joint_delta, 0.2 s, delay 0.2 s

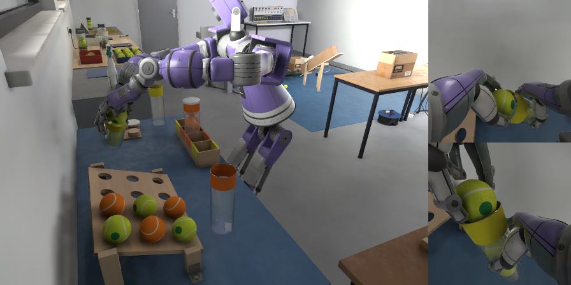R joints 104 4 -80 63 53 -63 56, 642 101 188, -2 16 -99, 99 16 0, 67, tips 15 6 124, 24 88 125, 6 88 126, -10 43 56. L joints 125 53 -103 93 78 -44 68, 629 178 274, 8 -46 -88, -98 -18 0, 57, tips 15 -10 125, 24 -82 125, 6 -83 125, -10 -43 56. Torso joints 453. Base. Camera 699 1194 668, -35 -81 -46, -92 39 0

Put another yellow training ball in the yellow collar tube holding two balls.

R500500500500500500500485t502530496i499485500m500484497r500499501 L500500500500500500500503t500501500i500498500m500498500r500500500
